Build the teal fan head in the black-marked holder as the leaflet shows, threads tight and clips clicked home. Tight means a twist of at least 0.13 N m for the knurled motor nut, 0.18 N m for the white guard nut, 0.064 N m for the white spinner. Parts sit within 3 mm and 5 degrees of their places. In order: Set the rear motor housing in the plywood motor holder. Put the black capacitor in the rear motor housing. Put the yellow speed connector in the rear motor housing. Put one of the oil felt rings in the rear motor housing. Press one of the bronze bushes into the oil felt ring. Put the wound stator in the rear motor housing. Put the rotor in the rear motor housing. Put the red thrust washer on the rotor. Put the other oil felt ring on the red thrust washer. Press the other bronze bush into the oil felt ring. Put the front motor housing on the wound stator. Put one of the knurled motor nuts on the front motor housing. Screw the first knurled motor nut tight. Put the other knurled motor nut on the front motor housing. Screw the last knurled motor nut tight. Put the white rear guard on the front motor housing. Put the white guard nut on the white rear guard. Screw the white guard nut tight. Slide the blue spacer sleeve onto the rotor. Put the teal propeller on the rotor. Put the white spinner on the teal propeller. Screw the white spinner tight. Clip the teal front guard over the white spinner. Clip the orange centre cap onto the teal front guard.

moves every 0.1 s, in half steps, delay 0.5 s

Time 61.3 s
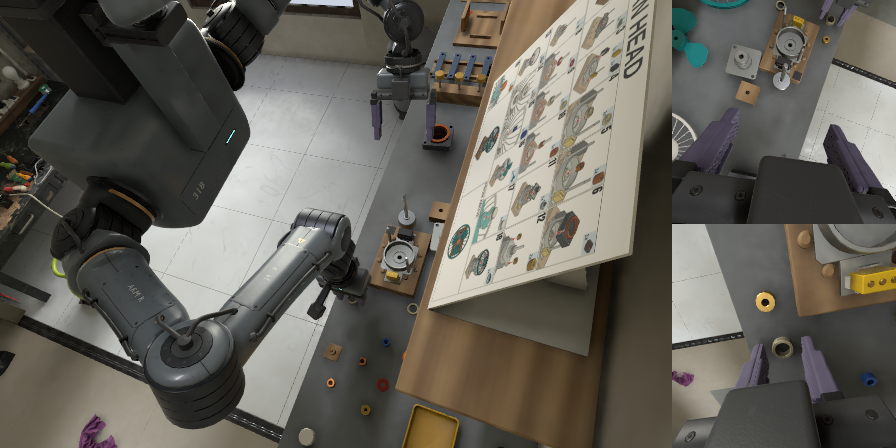C558 R460724336500600499593500463038e432618278 L497674401491587452402500519094e477615505

hold
hold
hold
hold
hold
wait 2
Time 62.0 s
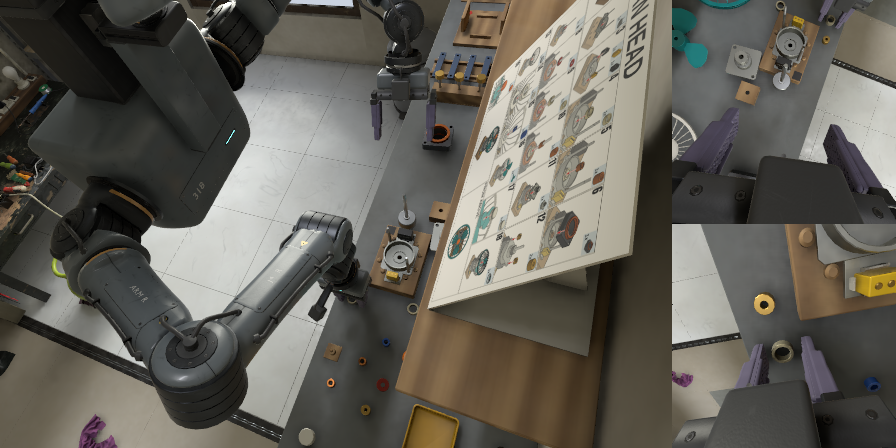C558 R460724336500600499593500463028e433619278 L497674401491587452402500519094e477615505

hold
R502476502
R507452507e495464505
R525434519
R541424532500500500500
R557424543
R567434547
R576450553e535472565
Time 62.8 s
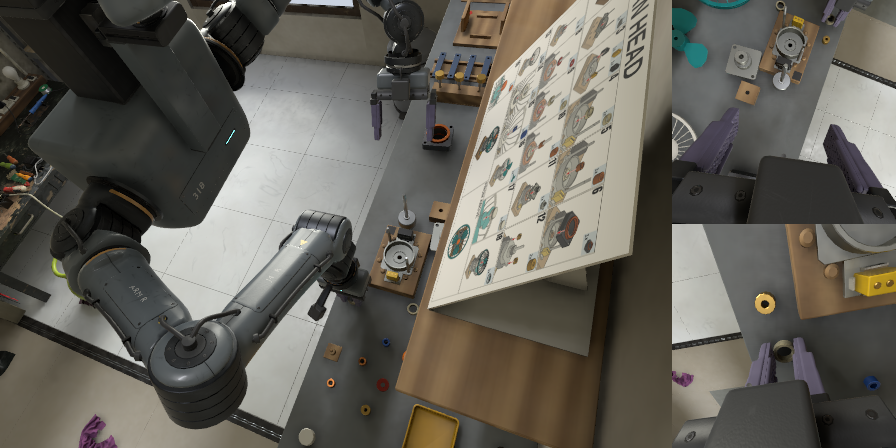C558 R461720336500600500593500463022e432615279 L497674401491587452402500519094e477615505

R580470553e537482572
R567504545
R545536531
R521554516
R503558505
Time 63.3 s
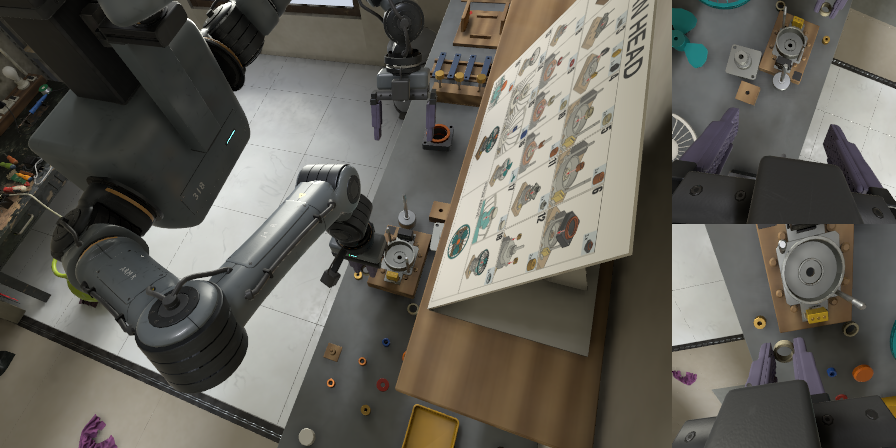C558 R475701346500600500593500463022e438605292 L497674401491587452402500519094e477615505

R498554500
R500542500
R502524502
R500508500
hold
